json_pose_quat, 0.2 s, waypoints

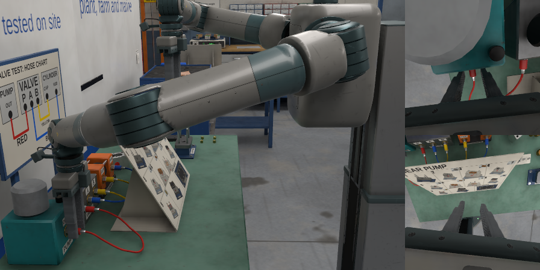R 473 -179 364, 0 0 -100, -26 -97 0, 40. L 692 177 69, 1 0 -100, 0 -100 0, 40. Base. Camera 306 1133 607, 6 -96 -29, -100 -5 -2
{"right": {"position": [0.473, -0.179, 0.364], "rotation": [0.002, 0.991, -0.131, 0.000], "gripper": 0.040}, "left": {"position": [0.692, 0.177, 0.069], "rotation": [0.000, 1.000, -0.001, 0.004], "gripper": 0.040}, "base": [0.000, 0.000, 0.000]}

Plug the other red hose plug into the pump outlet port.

{"right": {"rotation": [-0.002, 0.992, -0.126, -0.001]}, "left": {"position": [0.686, 0.178, 0.089], "rotation": [0.002, 1.000, -0.002, 0.002]}}
